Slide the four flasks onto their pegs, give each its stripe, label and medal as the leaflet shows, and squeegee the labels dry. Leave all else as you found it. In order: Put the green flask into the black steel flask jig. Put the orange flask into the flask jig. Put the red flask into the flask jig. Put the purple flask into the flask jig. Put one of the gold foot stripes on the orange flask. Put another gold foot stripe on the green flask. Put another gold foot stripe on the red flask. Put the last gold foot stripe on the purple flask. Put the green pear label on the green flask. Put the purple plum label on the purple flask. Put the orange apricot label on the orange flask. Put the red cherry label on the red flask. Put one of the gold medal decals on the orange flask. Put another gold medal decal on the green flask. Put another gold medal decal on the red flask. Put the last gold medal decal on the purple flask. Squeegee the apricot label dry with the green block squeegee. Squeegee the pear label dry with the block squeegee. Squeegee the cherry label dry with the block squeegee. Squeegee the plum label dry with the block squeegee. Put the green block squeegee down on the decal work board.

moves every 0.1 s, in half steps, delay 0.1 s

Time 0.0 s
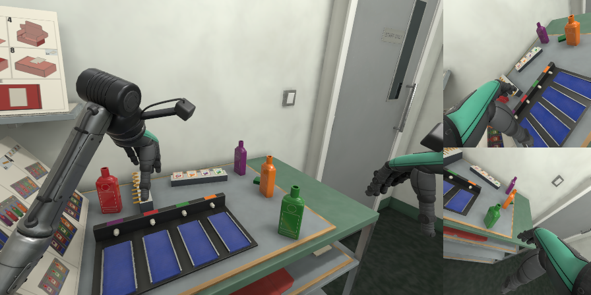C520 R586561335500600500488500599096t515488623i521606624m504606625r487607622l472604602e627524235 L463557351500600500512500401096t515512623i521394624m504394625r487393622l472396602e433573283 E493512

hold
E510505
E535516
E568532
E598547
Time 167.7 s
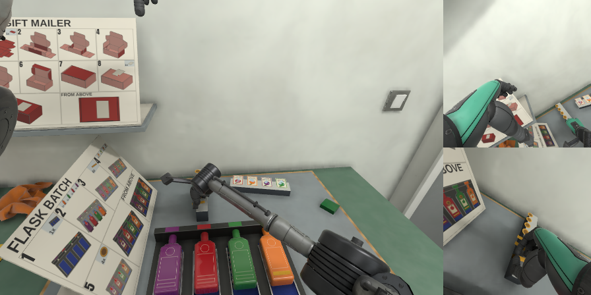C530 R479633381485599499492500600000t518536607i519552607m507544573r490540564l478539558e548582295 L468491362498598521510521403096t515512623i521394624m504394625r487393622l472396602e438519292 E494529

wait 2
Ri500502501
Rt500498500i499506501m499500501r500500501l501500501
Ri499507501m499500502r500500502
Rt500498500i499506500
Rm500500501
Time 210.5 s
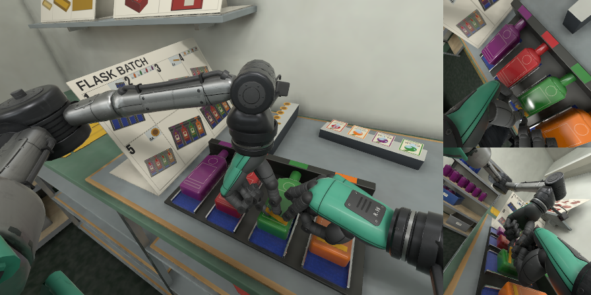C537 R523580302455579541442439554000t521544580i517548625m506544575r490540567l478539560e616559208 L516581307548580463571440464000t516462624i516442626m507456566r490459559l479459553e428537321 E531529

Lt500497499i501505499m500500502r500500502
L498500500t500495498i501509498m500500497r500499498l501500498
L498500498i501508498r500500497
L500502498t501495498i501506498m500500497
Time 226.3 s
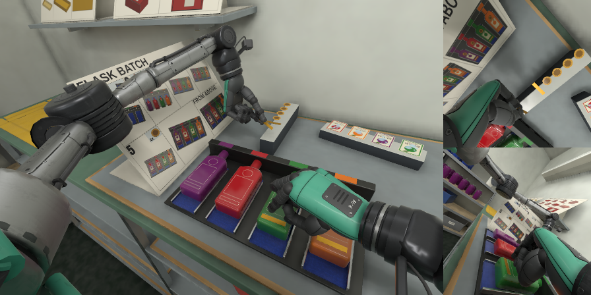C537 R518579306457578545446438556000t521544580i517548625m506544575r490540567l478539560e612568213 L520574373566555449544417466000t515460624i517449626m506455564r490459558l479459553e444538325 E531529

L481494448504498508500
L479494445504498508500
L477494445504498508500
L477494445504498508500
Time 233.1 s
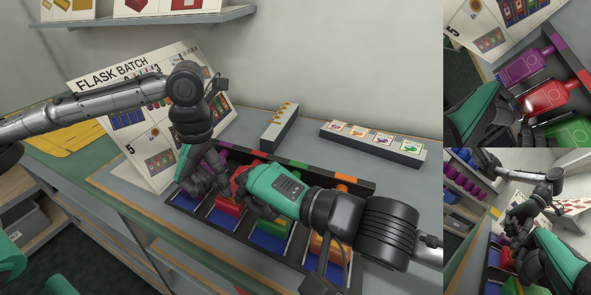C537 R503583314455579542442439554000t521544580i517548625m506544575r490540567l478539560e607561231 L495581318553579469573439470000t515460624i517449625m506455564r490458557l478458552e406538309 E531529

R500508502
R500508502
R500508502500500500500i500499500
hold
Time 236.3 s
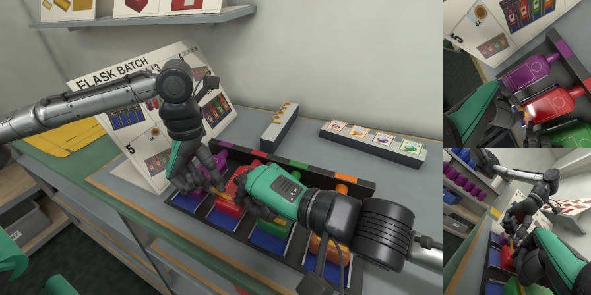C537 R503584314455578542442438553000t521544580i517546624m506544575r490540567l478539560e606562231 L491581321553579469573439470001t515465625i516443625m506456574r490460566l479461559e403538306 E531529

hold
R502502500 L500498500t500497499i500499500
R502498500i500497499 L500496500t500494499
R502494500 L500496500t500494500
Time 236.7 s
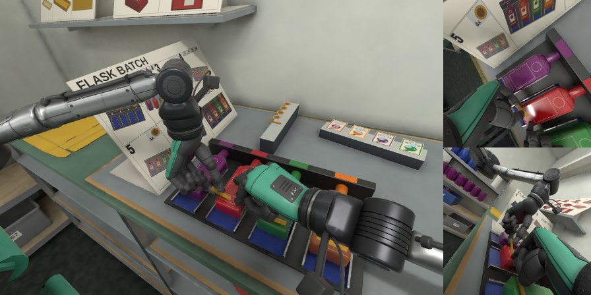C537 R503584314455579542442438554000t521544580i518546624m506544575r490540567l478539560e606562231 L491581321553579469573439470000t515464624i516442625m506456574r490460566l479461559e403538306 E531529

R504492498i500499500 L500496500i500498500
R506490496 L502494498t500497500
R506490496i500502501 L502494498t500498499i500502500
R504490496 L502494498t500498498i500504499m500500497r500500498l500500498
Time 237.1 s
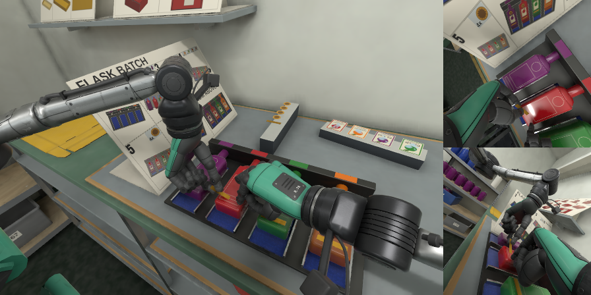C537 R504582314455579542442438554000t521544580i518545623m506544575r490540567l478539560e607561231 L491580321553579469573439470000t516459624i516441625m506456574r490460566l479461559e403538306 E531529

R504492496 L504492498t500498499r500500497
R506494498i499502501 L504492498m500500497l500500497
R506496498 L504492496m500500497r500500497
L504492496l500499498
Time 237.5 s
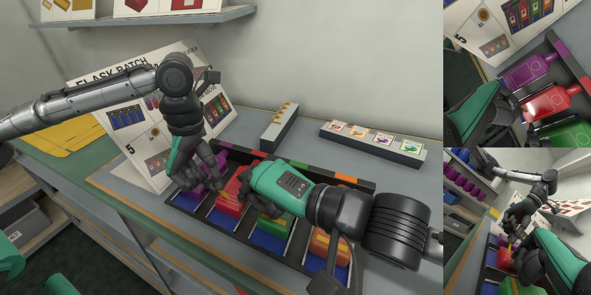C537 R505581313455579542442438554000t521544580i517547624m506544575r490540567l478539560e608559230 L491578320553579469573439470000t516457623i516444624m506456571r491460563l479461557e404537307 E531529

L502494496r499499498
L502496498m500500499
L502496498
L502496498
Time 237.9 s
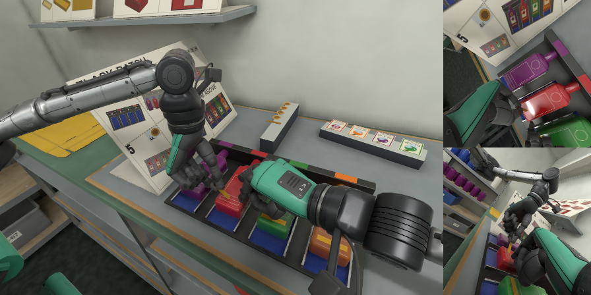C537 R505580313455579542442438554000t521544580i517547624m506544575r490540567l478539560e608559230 L492577320553579469573439470000t516457624i516444624m506456569r490459561l479460555e404537307 E531529

hold
L502498500
hold
hold
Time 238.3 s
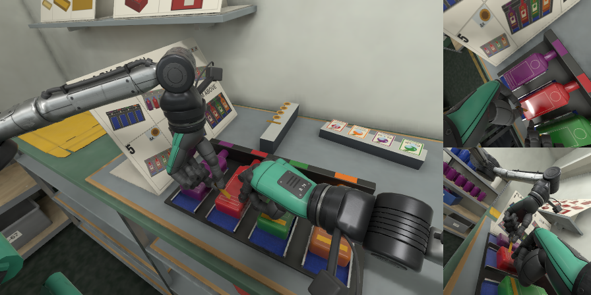C537 R505580313455579542442438554000t521544580i517547624m506544575r490540567l478539560e608559230 L493577320553579469573439470000t516457624i516444624m507456569r490459561l478460555e405537308 E531529

hold
R500500498
R502500496502498502500 L504500498500502500500
R502500496502498504500 L506500496500504500500
R502502496502498504500 L506500496500506500500
R502502496502500502500 L508500496500508500500
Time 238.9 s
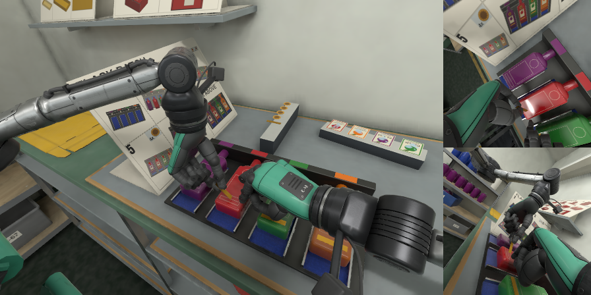C537 R505581313453578542443437553000t521544580i517547624m506544575r490540567l478539560e609559229 L493577319553579468573439469000t516457624i516444624m507456569r490459561l478460555e406537308 E531529

R502500496502500500500 L510500494500508498500i500501500
L510500494500508498500
R500500498 L510500494500508498500
L510500494498508498500
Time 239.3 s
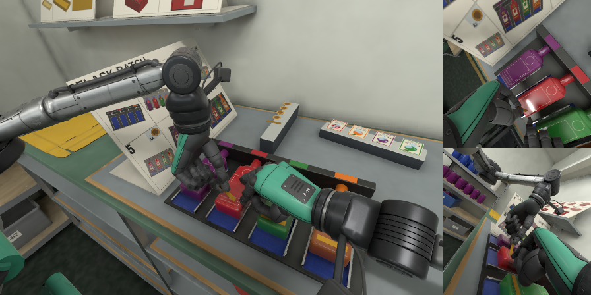C537 R505581312453577543443436552000t521544580i517547624m506544575r490540567l478539560e609560228 L495577318551578465570438465000t516457624i516444625m507456569r490459561l478460555e407537309 E532529

L508500494498508500500
L506504498500504500500
L502508500
L498510500
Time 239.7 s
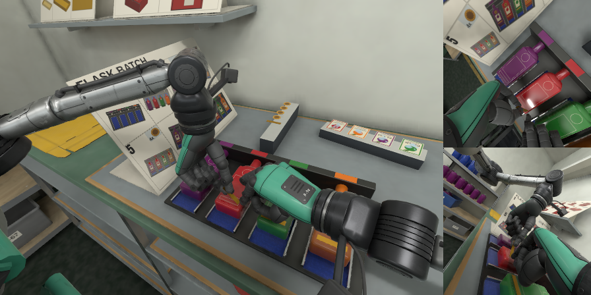C537 R505581312453577543443436552000t521544580i517547624m506544575r490540567l478539560e609560228 L497577317550578462568438462000t516457624i516444625m507456569r490459561l478460555e408537311 E531529

L494508502
L494508502500502500500
L496508502
L498506502
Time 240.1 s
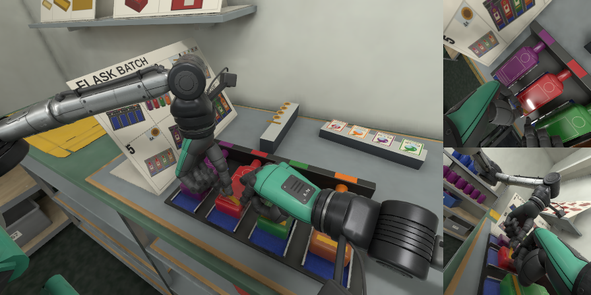C537 R505581312453577543443436552000t521544580i517547624m506544575r490540567l478539560e609560228 L496579318550578461568437462000t516457624i516444625m507456569r490459561l478460555e407538310 E531529

L498504502
L498504500
L498504500
L498502500
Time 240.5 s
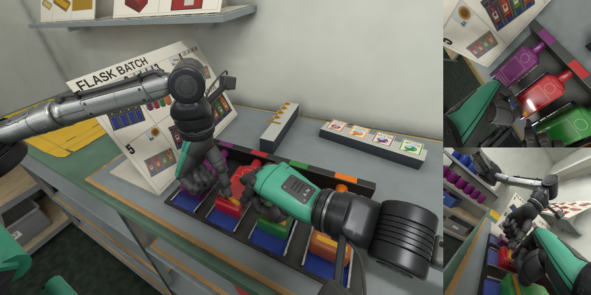C537 R505581312453577543443436552000t521544580i517547624m506544575r490540567l478539560e609560228 L496581318550578461568437461000t516457624i516444625m507456569r490459561l478460555e407538309 E532529

Lt500498499
hold
hold
R498500502
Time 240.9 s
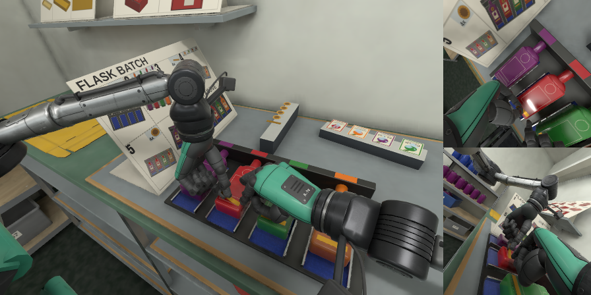C537 R505581312453577543443436552000t521544580i517547624m506544575r490540567l478539560e609560228 L495581318550578461568437461000t516457623i516444625m507456569r490459561l478460555e407538309 E531529

R496500502
R494500502500500502500
R494500504
R494502506502500500500
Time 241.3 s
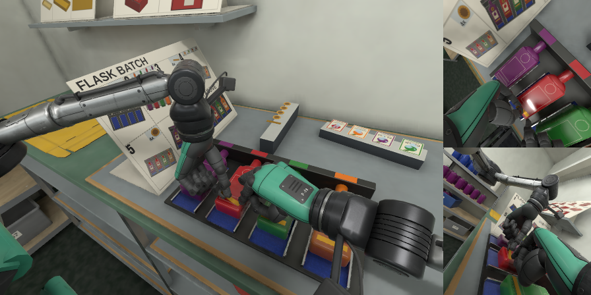C537 R505581312452577543443436552000t521544580i517547624m506544575r490540567l478539560e609561229 L495581318550578461568437461000t516457623i516444625m507456569r490459561l478460555e407538309 E531529

R494502506
R494502504
R496504502
R498506502
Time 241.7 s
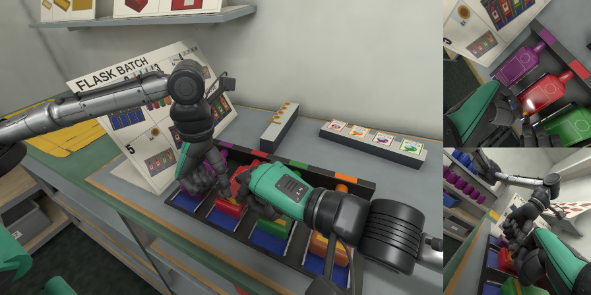C537 R503582314452576543443435551000t521544580i517547624m506544575r490540567l478539560e607562230 L495581318550578461568437461000t516457623i516444625m507456569r490459561l478460555e407538309 E531529

R498508500
R498506500
R500504500
R500504500
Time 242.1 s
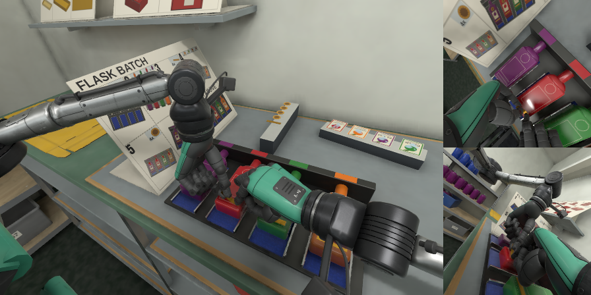C537 R503583314452576543443435551000t521544580i517547624m506544575r490540567l478539560e607563230 L495581318550578461568437461000t516457623i516444625m507456569r490459561l478460555e407538309 E531529

R500506500
hold
hold
R498504502 L500498500t500499500
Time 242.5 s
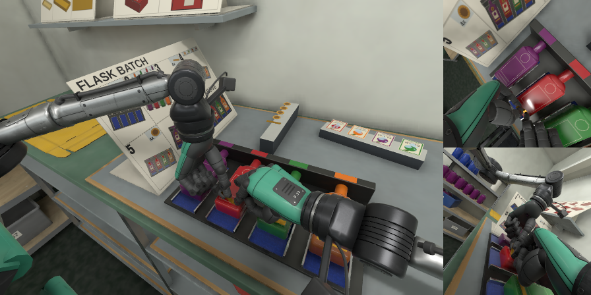C537 R503584314452576544443435551000t521544580i517548625m506544575r490540567l478539560e607564230 L495581318550578461568437461000t516457623i516444625m507456569r490459561l478460555e407538309 E531529

hold
R498506502
hold
R500508500
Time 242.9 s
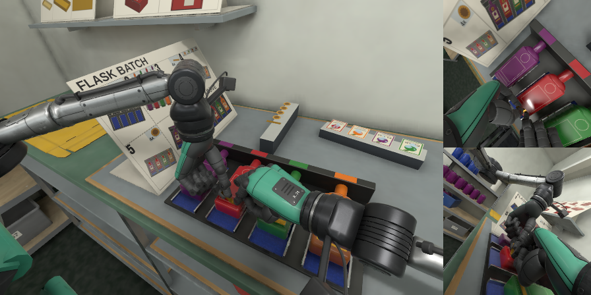C537 R502584314452576544443435551000t521544580i517548625m506544575r490540567l478539560e606564230 L495581318550578461568437461000t516457623i516444625m507456569r490459561l478460555e407538310 E531529

hold
R498508502
hold
hold
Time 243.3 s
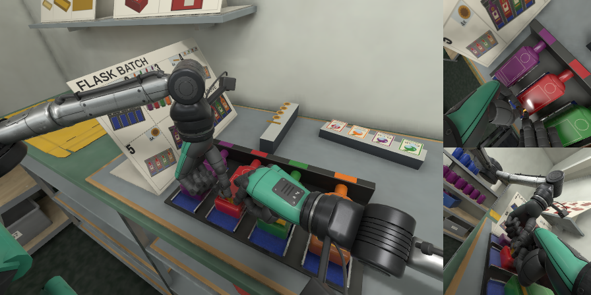C537 R502584314452576544444435551000t521544580i517548625m506544575r490540567l478539560e606564230 L495581318550578461568437461000t516457623i516444625m507456569r490459561l478460555e407538310 E531529

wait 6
Li500501500
Lt500501500i500500501
Li500499500
Lt500502500i500498500
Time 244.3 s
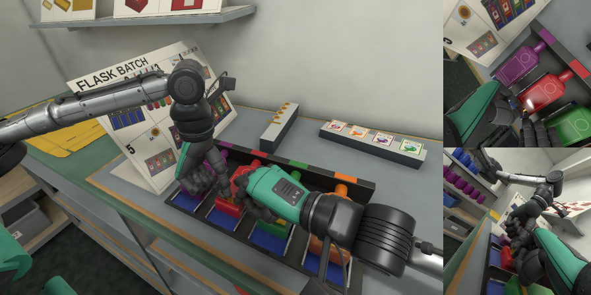C537 R502584314452576544444435551000t521544580i517548625m506544575r490540567l478539560e606564230 L495581318550578461568437461000t516457624i516444625m507456569r490459561l478460555e407538310 E531529

hold
Ri500499499
L498500502
Li499499500
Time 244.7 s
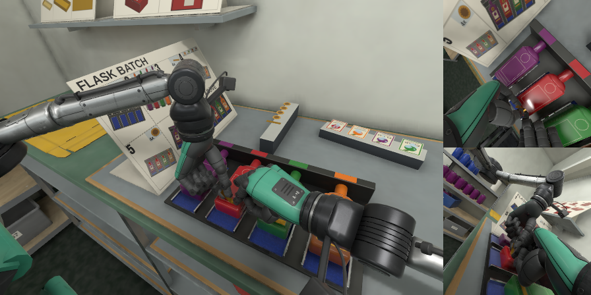C537 R502584314452576544444435551000t521544580i517548625m506544575r490540567l478539560e606564230 L495581318550578461568437461000t515459624i516442625m507456569r490459561l478460555e407538310 E531529

L498500502
L496498502
Li500499499
Ri500500499
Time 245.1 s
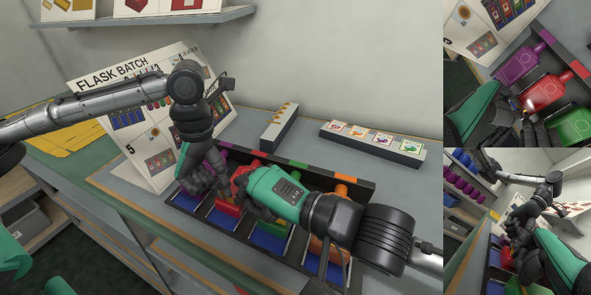C537 R502584314452576544444435551000t521544580i517548624m506544575r490540567l478539560e606564230 L495581318550578461568437461000t516459623i516441625m507456569r490459561l478460555e406538309 E531529

Ri500501500 L498498502
L498498502t500501500
Ri500502500 L498498502i500500501
Ri500502500
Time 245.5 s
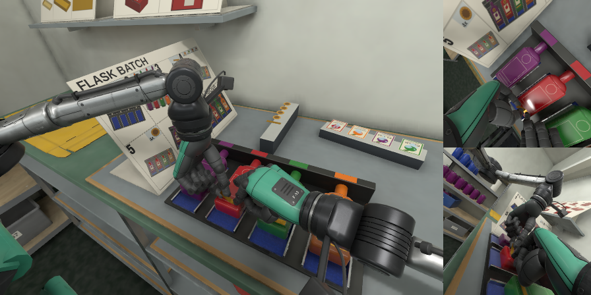C537 R502584314452576544444435551000t521544580i517548624m506544575r490540567l478539560e606564230 L495581318550578461568437461000t516459623i516441624m507456569r490459561l478460555e406538309 E531529

Ri500503500
Li500501500
Ri499503500
Ri499504500
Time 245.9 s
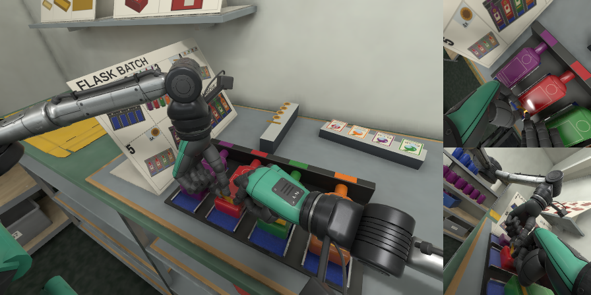C537 R502584314452576544444435551000t521544580i517549625m506544575r490540567l478539560e606564230 L494581318550578461568437461000t515460623i516441625m507456569r490459561l478460555e406538309 E531529

hold
L498500502
Ri499504501 L496500502
L494500504
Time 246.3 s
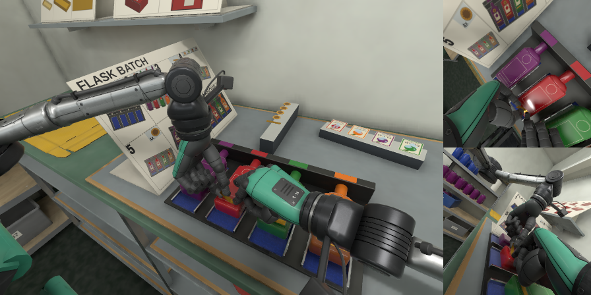C537 R502584314452576544444435551000t521544580i517549625m506544575r490540567l478539560e606564230 L494581318550578461568437461000t515460623i516441625m507456569r490459561l478460555e406538309 E531529

L494500504
Ri499504501 L494500506
L492500506t500503500m500500502r500500502l500500502
Ri499503500 L492500506t500504501i500501500l500501503
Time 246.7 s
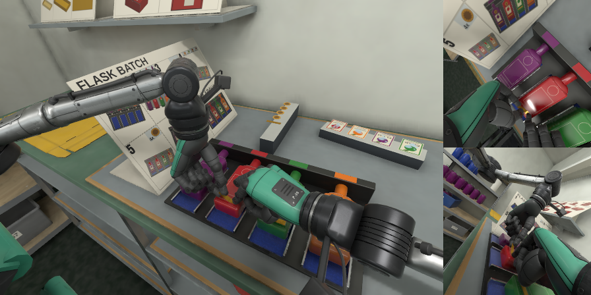C537 R502584314452576544443435551000t521544580i517551625m506544575r490540567l478539560e606564230 L493581319550578461568437461000t515460623i516441625m507456569r490459561l478460555e405538308 E531529

Ri500502500 L494500504t500504501m500500502r500500502
L494500504t500503501m500500502r500500502l501501502
L494498504i500500501m500500502r500500502
Ri500501500 Li500499500m500500502r500500502l501500501
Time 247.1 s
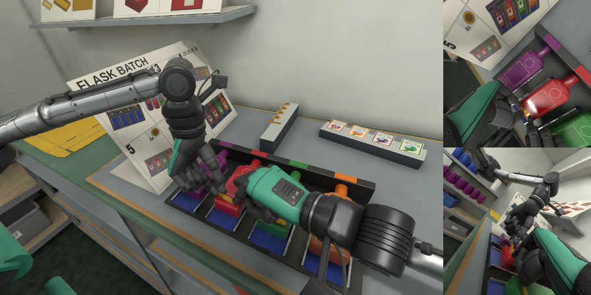C537 R502584314452576544443435551000t521544580i517551625m506544575r490540567l478539560e606564230 L492581320550578461568437461000t515464624i516442625m507456571r490459563l478461558e404538307 E531529

Lm500500502l500500501
Lr500501501
hold
Lm500501501
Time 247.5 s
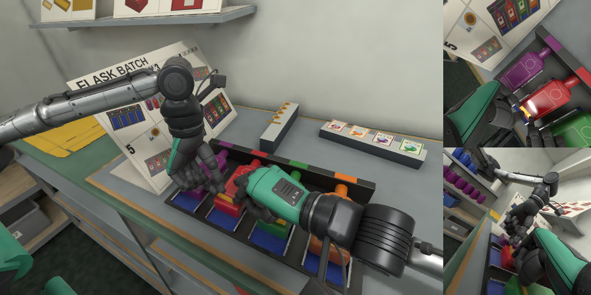C537 R502584314452576544444435551000t521544580i517550625m506544575r490540567l478539560e606564230 L491580320550578461568437461001t515465625i516441625m507456574r490460566l478461559e404538307 E531529

Ri499502500 L500494504t500504500i499496501
L498484510
L498476516i499497500
L501472524500500498500
R500502500 L511478534t500501500e514490512
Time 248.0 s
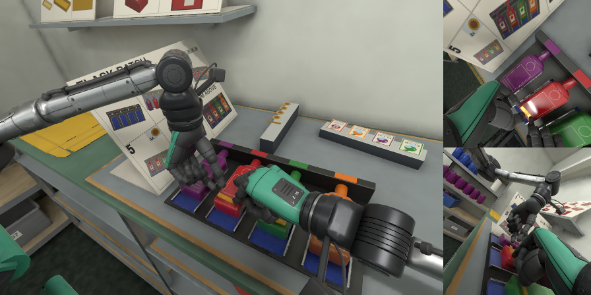C537 R502584314452576544444435551000t521544580i517550625m506544575r490540567l478539560e606564230 L491577322550578462568437461006t515468625i515438626m507457575r490460566l478461559e404538307 E531529

R500498500 L519490544498498496500
R496494502 L525496551498498494500
R488490506 L527500553498498492500
R484492510 L527498553500498492500
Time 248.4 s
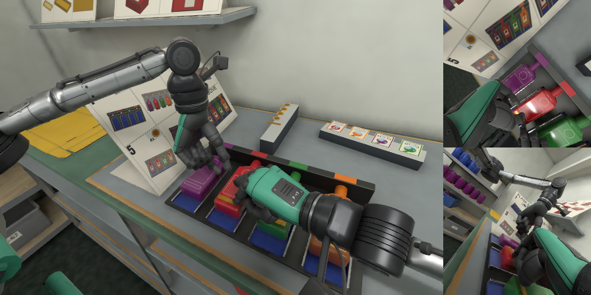C537 R502584314452576543443435551000t521544580i517549625m506544575r490540567l478539560e606564230 L495575331552576461566435463007t515469625i515438625m507457575r490460566l478461559e409537311 E531529

R484498512i500501500 L525498551500498492500
R488504508i500499500 L525498551500498492500
R494508504 L525498551500500494500
R498510500i500502501 L527498549500500494500
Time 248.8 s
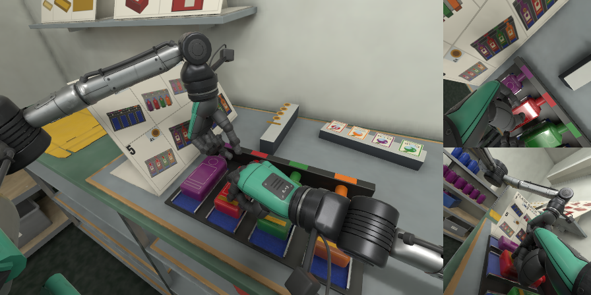C537 R499583317452576543443436551000t521544580i517547624m506544575r490540567l478539560e604565233 L501574343557572461562431464007t515469625i515438625m507457575r490460566l478461559e415538315 E532529

R498508500i500501500 L527500549500498492500e530496517
R498508500 L525502549498498492500e530494515
L525502551498498494500
R498504500i499502501 L525506553500498494500
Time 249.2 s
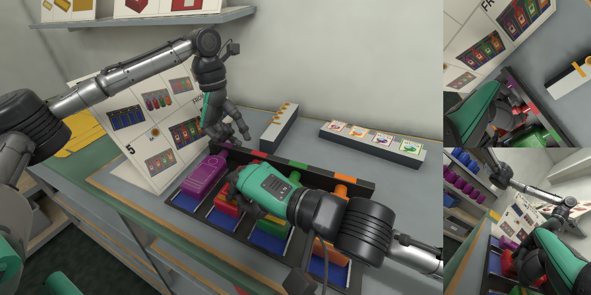C537 R499584317452576544444435551000t521544580i517547624m506544575r490540567l478539560e603566234 L507574353561569460559427465007t515469625i515438625m507457575r490460566l478461559e422537319 E532529

R500498500 L521514553
R496496502 L519516550500498496500
R488494506i500501500 L519516550
R484496508 L521516551502498496500
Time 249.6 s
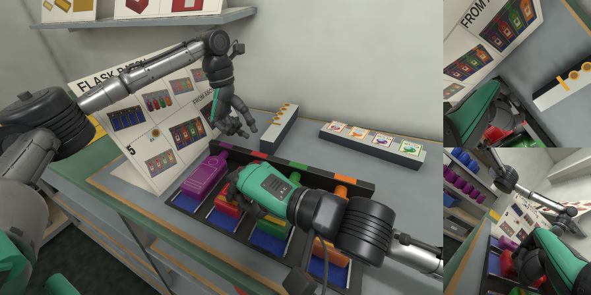C537 R498584317452576543443435551000t521544580i517548625m506544575r490540567l478539560e603566234 L512576365563566459557425466007t515469625i515438625m507457575r490460566l478461559e431538322 E531529

R486500508 L521518551
R490504506i500502501 L521518551500500498500
R494508502i500502501 L523518549500500498500
R498510500 L525516547
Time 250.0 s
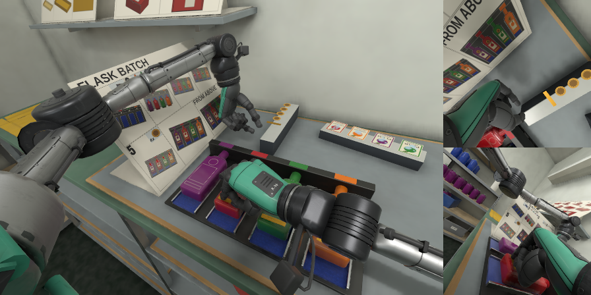C537 R496584319452576543443435551000t521544580i518546624m506544575r490540567l478539560e601567236 L517580376565565459555424466007t515469625i515438625m507457575r490460566l478461559e442539325 E531529

R500508500i499502501 L523512543
R500508502 L521508537
R500508504 L519506532
R502508504 L515504528
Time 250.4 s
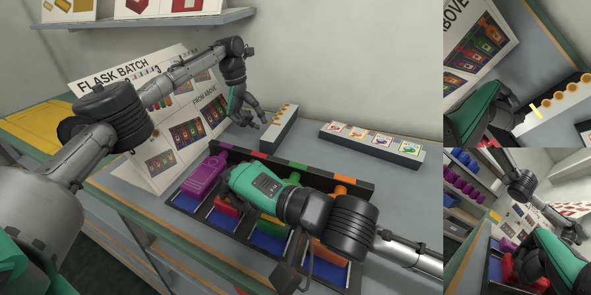C537 R495584319452576544444435551000t521544580i517548624m506544575r490540567l478539560e600568236 L522583385565564459555423466007t515469625i515438625m507457575r490460566l479461559e456539325 E532529

R502510504 L513502522
R502506504 L510502514
R500500504
R500492502 L500500504
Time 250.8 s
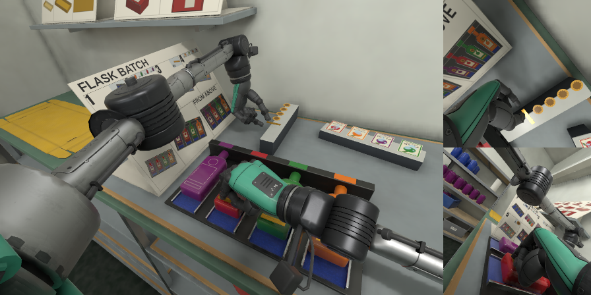C537 R496584319452576544444435551000t521544580i517548624m506544575r490540567l478539560e601567237 L525584389565564460555423466007t515469625i515438625m507457575r490460566l478461559e470537323 E531529

R502482496
R504478492
R508478492i500501500
R508482494
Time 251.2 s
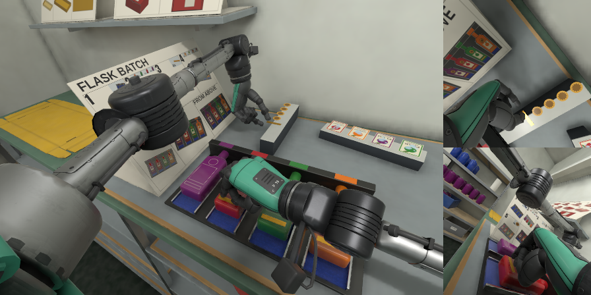C537 R496581318452576543443435551000t521544580i517547624m506544575r490540567l478539560e602566236 L525584390565564460555424466007t515469625i515438625m507457575r490460566l479461559e471537323 E531529

R504488496
Ri500502501
Ri500502501
L500500498500500498500
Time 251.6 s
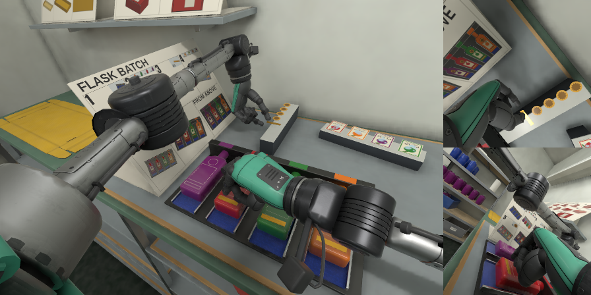C537 R497579317452576543443435551000t521544580i518546624m506544575r490540567l478539560e603564236 L525584390565564460555424466007t515469625i515438625m507457575r490460566l478461559e471537323 E531529

hold
R500500500
hold
hold
